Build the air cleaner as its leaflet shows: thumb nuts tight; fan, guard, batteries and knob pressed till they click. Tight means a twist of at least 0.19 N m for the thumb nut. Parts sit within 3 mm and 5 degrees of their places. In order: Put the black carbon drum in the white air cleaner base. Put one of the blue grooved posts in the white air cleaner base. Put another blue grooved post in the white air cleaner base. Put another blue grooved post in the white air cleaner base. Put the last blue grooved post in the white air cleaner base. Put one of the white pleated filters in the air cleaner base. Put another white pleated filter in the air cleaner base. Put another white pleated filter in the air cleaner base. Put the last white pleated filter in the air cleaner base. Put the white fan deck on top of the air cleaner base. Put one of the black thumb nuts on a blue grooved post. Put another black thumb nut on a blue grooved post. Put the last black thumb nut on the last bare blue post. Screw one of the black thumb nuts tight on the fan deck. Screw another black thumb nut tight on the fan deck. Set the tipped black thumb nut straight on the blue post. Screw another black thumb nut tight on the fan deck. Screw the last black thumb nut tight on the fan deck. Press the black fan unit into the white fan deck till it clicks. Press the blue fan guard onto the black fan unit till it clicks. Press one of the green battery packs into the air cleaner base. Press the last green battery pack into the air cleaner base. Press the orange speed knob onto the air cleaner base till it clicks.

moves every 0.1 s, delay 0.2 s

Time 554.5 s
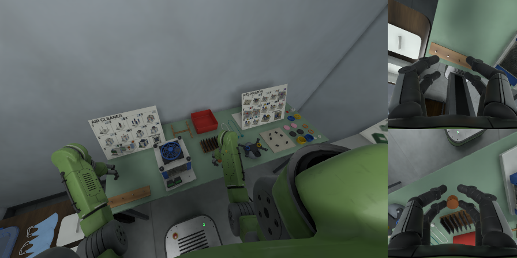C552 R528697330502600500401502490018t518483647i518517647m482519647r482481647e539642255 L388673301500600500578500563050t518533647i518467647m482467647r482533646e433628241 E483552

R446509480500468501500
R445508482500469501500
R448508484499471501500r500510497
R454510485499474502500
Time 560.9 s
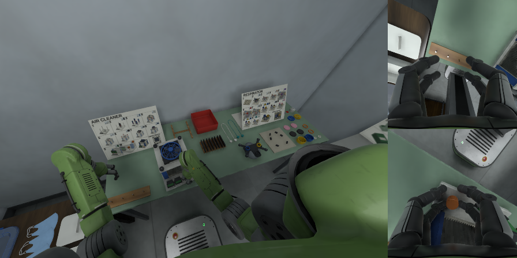C552 R491716318503600497434500425028t518478647i518521647m482518646r482481646e536645259 L388673301500600500578500563050t518533647i518467647m482467647r482533646e433628241 E483552

Rm500501499r500501497
R501499498m500502500r500500499
Rm500503501r500498501
Rm500506502r500497502
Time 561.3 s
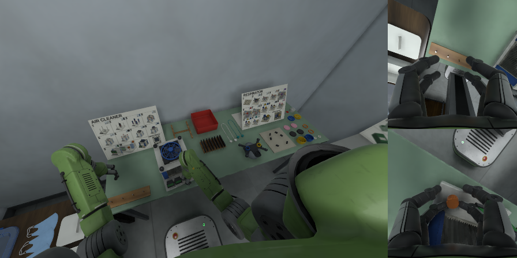C552 R491715318503600498434500425040t518472647i518528647m482520644r482481643e536645259 L388673301500600500578500563050t518533647i518467647m482467647r482533646e433628241 E483552

Rm500506502r500496502
Rm500505502r500495503
Rm500503501r500495502
R502493500r500496501
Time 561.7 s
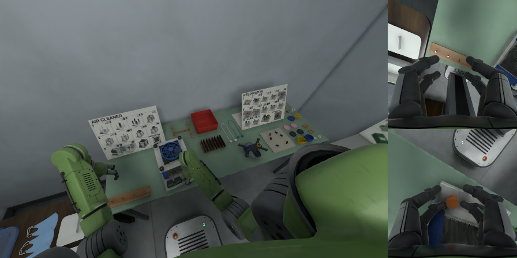C552 R491715318503600498434500425041t518472647i518528647m482526646r482477645e536645259 L388673301500600500578500563050t518533647i518467647m482467647r482533646e433628241 E483552

R503480501
R511470503
R524468509
R537472514500500501500
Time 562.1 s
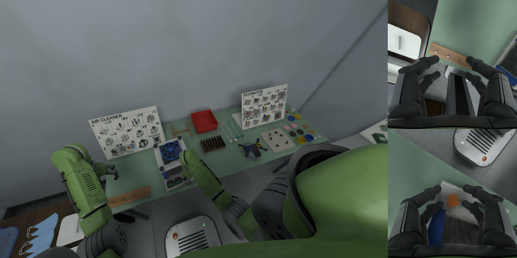C552 R492710319503600498434500425041t518472647i518528647m482528647r482473646e536644258 L388673301500600500578500563050t518533647i518467647m482467647r482533646e433628241 E483552

R545477518501500501500
R548481519501500501500
R547483519
R543485517501500500500
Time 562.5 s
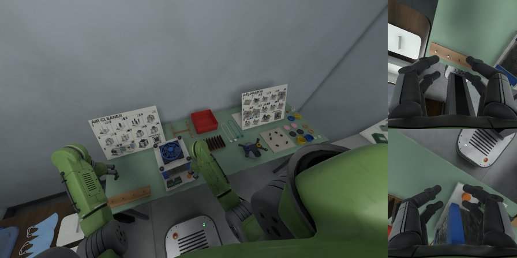C552 R507699325501600499434500425041t518472647i518528647m482528647r482472646e538641256 L388673301500600500578500563050t518533647i518467647m482467647r482533646e433628241 E483552

R537487515501500500500
R527490510
R514495505
hold
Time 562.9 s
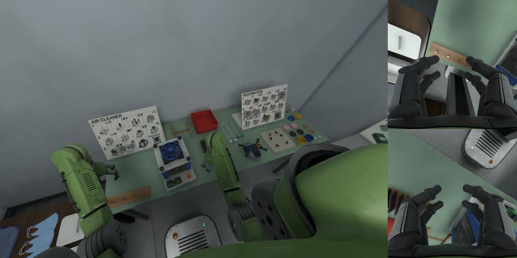C552 R524693332499600500434499425041t518472647i518528647m482528647r482472646e538639257 L388673301500600500578500563050t518533647i518467647m482467647r482533646e433628241 E483552

hold
hold
hold
hold
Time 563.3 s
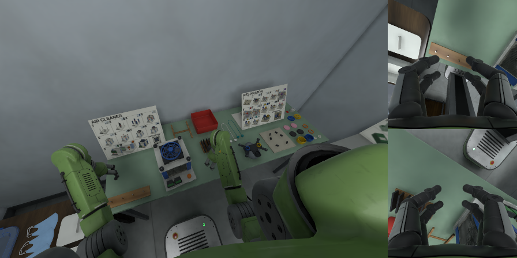C552 R525693333500600500434500425041t518472647i518528647m482528647r482472646e538639257 L388673301500600500578500563050t518533647i518467647m482467647r482533646e433628241 E483552

hold
hold
hold
hold
